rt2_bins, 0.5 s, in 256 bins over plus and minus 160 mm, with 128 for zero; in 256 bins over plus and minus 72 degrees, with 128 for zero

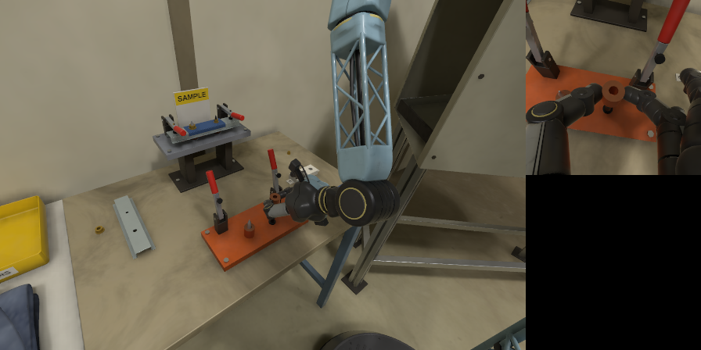R 575 -4 121, 77 -19 -61, -18 -98 9, 23, tips 0 -25 175, 30 95 176, 0 21 177, -30 97 176. Base. Camera 334 421 583, 45 -65 -62, -80 -60 5

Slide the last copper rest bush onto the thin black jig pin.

0 128 127 108 128 128 128 241 128 128 128 128 128 128 128 128 128 128 128 128 128 128 128
